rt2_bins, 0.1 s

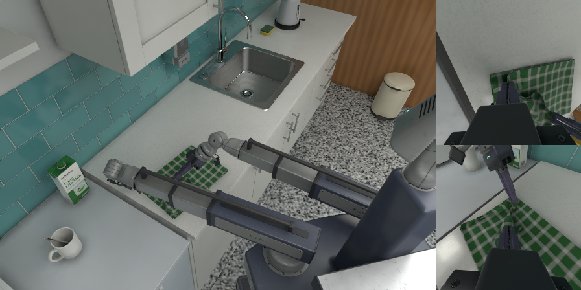R 479 468 71, -2 71 -70, 99 -10 -14, 2. L 498 601 26, 30 -34 -89, 52 -72 46, 3. Camera -327 482 1123, 66 -15 -74, -22 -98 0

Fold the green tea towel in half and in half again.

0 113 131 123 120 133 130 254 128 128 128 128 128 128 254
